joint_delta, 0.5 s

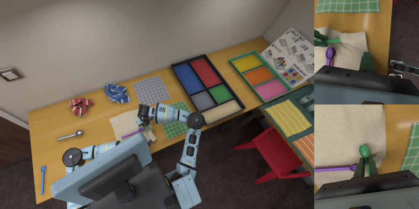R joints 142 43 -106 105 -79 83 50, 521 -214 844, 0 0 -100, 15 -99 0, 13. L joints 127 0 -92 111 -113 65 18, 376 -180 838, 20 -50 -84, -96 9 -28, 0. Torso joints 280. Base. Camera 124 -91 1943, 41 -22 -89, -39 -92 4

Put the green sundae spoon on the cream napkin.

R497486505468504506482495 L498499497498500500499503 B500500500
